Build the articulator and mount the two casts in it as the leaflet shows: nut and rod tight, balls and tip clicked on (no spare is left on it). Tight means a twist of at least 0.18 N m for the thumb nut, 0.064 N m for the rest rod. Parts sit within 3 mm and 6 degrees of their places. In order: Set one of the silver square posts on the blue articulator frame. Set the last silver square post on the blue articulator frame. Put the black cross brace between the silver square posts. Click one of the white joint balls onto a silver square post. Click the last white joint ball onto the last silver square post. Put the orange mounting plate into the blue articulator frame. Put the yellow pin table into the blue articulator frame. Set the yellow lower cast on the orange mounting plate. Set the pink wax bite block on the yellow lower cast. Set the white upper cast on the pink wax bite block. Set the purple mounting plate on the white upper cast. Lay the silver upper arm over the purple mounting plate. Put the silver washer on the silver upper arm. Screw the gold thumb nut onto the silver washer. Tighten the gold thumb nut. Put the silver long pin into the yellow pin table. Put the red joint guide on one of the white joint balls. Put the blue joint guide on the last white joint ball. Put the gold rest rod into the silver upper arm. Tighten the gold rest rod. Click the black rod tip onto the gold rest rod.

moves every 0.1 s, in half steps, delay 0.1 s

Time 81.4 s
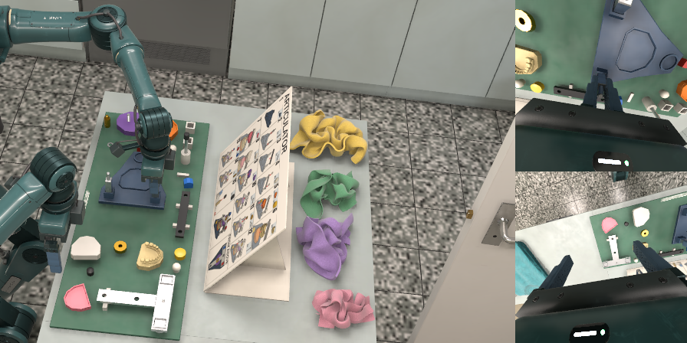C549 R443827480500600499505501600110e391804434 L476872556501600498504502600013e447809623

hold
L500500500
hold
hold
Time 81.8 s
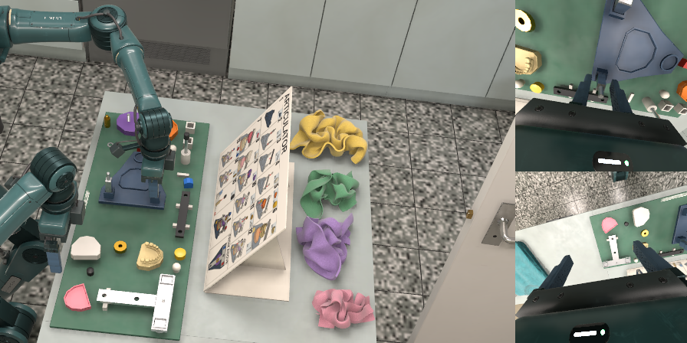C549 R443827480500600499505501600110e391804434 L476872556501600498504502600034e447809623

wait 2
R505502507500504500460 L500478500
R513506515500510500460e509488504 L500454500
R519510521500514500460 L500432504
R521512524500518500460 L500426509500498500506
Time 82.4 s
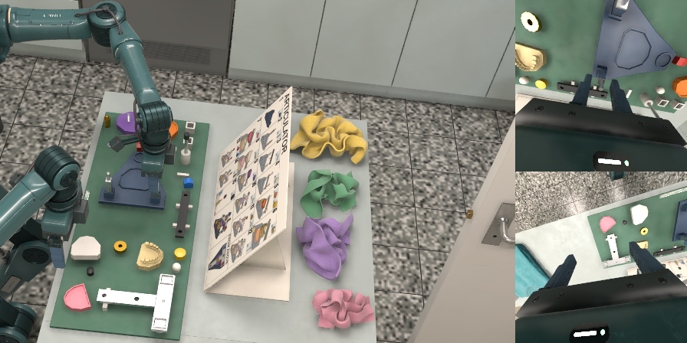C549 R446828482500600499511501599088e393802435 L476863556501600498504502600034e446804624

R523514525500520500460e523492512 L502446519500486500500
R525514526500520500465 L506472528500474500500
R526514529500520500500 L508490538500468500500
R525514526500520500500 L507500539500466500500
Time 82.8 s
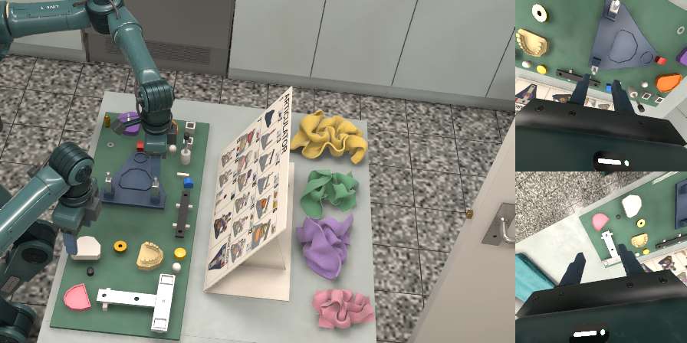C549 R451831488500600498526502596052e399801438 L477856561502600498487502599040e445800628

R525512526501520498500 L506502541500464500500
R525514526501520498500 L505502543501464503500
R527514527500520500500 L505502543501464503500
R526514529500518500500 L505502543500466500500
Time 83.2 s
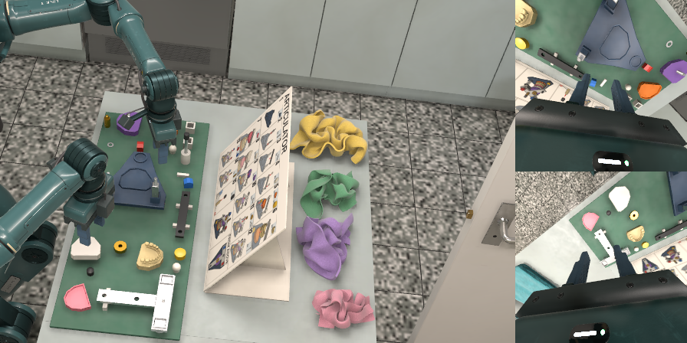C549 R457834493500600499541501591044e405801442 L478856570501600499461502592040e444800636

R524514528500518500500 L506500541500466500500
R524516528500520500500 L506500541500464500500
R525514526500520500500 L505502543500466500500
R525512526500520500500e521492520 L508502542500466500500
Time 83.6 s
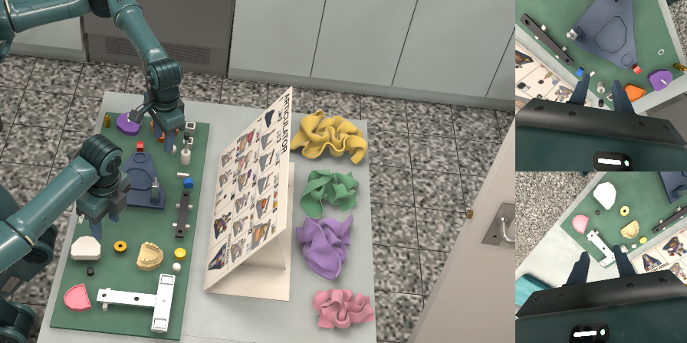C549 R463837499499600498553502585044e411801446 L480856578502600499439502579040e442800643

R526512529501520498500 L506502532500466500500
R526512529501520498500 L504502520500464500500
R526514529500520500500 L502502514500464500500
R524514528500520500500 L503502513500466500500
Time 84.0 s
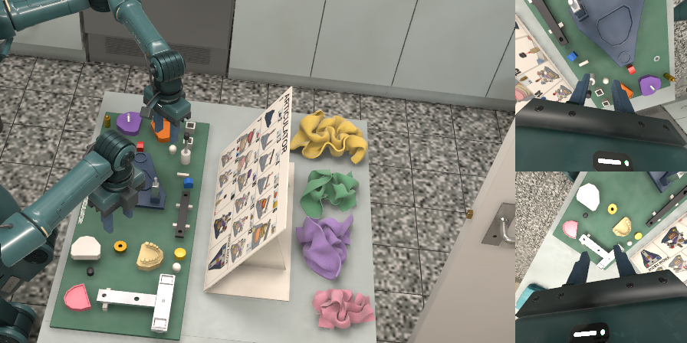C549 R469841506499600499567502574044e416800451 L482857583502600500418502557040e441800647

R526514529500520500500 L504502513500466500500
R527514527500520500500 L504502515500466500500
R526514529500520500500 L502502514500464500500
R523514529501518498500 L502504514500466500500
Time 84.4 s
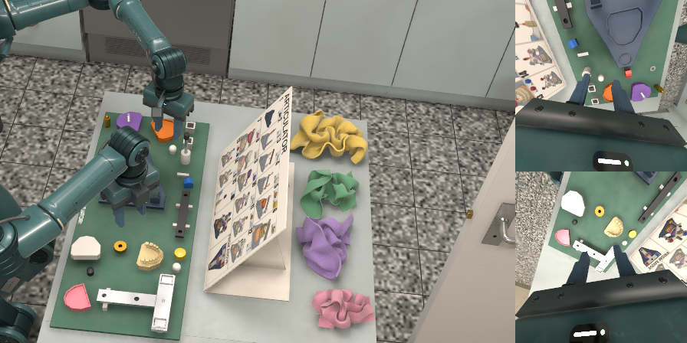C549 R474843511499600499576502564044e422800457 L483857585502600500407502537040e440800649

R522514529501518498500 L503504513500466500500
R524514528500520500500 L503502513500466500500
R527512527500520500500 L503502513500466500500e496492504
R527514527498520499500 L504502515500466500500
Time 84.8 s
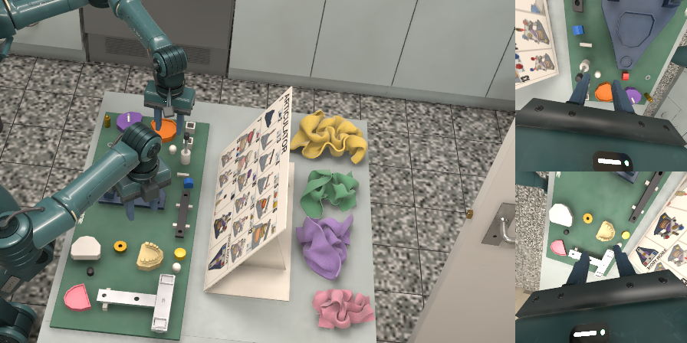C549 R479846517499600499585502552044e426801463 L484858588502600501401502512040e439800651

R523514529498520499500 L502502514502464501500
R522514533501520498500 L502502514500464500500
R521516535501520498500 L503502513500466500500
R522518533500520500500 L503504513500466500500
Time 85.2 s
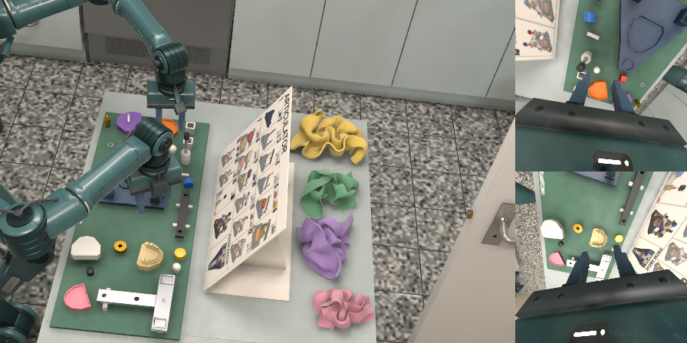C549 R484849523499600499592501539044e430802470 L486858591502600501401502485040e438799652

R523520534500520500500 L503506513500464500500
R523522534500520500500e516500535 L501506512500466500500
R521522535500518500500 L500506509500466500500
R521520535501518498500 L503510508500466500500
